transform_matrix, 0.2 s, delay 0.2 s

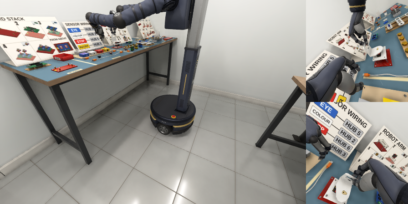R 690 91 978, -3 3 -100, 100 -3 -3, 0, tips 15 39 124, 24 53 126, 6 54 125, -10 43 55, -22 42 51. L 694 253 953, 14 -22 -97, -52 81 -26, 33, tips 15 -23 124, 24 -71 126, 6 -71 125, -10 -41 66, -22 -39 60. Base. Camera -370 1202 1127, 39 -73 -55, -88 -48 2
right matrix: 0.032 0.999 -0.029 0.690 0.999 -0.031 0.035 0.091 0.034 -0.030 -0.999 0.978; gripper: 0.000; thumb: 0.015 0.039 0.124; index: 0.024 0.053 0.126; middle: 0.006 0.054 0.125; ring: -0.010 0.043 0.055; little: -0.022 0.042 0.051
left matrix: -0.843 -0.519 0.141 0.694 -0.538 0.814 -0.220 0.253 -0.001 -0.261 -0.965 0.953; gripper: 0.033; thumb: 0.015 -0.023 0.124; index: 0.024 -0.071 0.126; middle: 0.006 -0.071 0.125; ring: -0.010 -0.041 0.066; little: -0.022 -0.039 0.060
base: 0.000 0.000 0.000

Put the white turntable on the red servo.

right matrix: 0.045 0.999 -0.030 0.690 0.999 -0.044 0.029 0.090 0.027 -0.031 -0.999 0.971; thumb: 0.019 0.059 0.116; index: 0.021 0.040 0.120; middle: 0.006 0.046 0.122; ring: -0.010 0.043 0.056; little: -0.021 0.041 0.052
left matrix: -0.843 -0.519 0.140 0.695 -0.538 0.814 -0.220 0.253 0.000 -0.261 -0.965 0.953; thumb: 0.015 -0.022 0.124
